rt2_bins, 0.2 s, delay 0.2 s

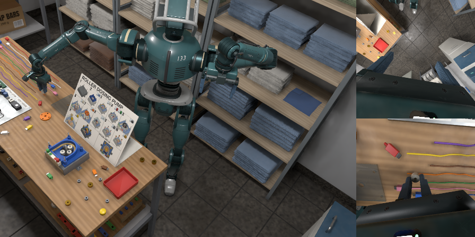R 92 -708 897, 0 -1 -100, -27 -96 1, 21. L 397 232 1390, 0 0 -100, 0 100 0, 110. Base. Camera 1362 120 2206, -69 -1 -72, -15 98 12

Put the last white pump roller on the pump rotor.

0 162 153 141 129 128 157 228 128 128 128 128 128 128 0 128 128 128
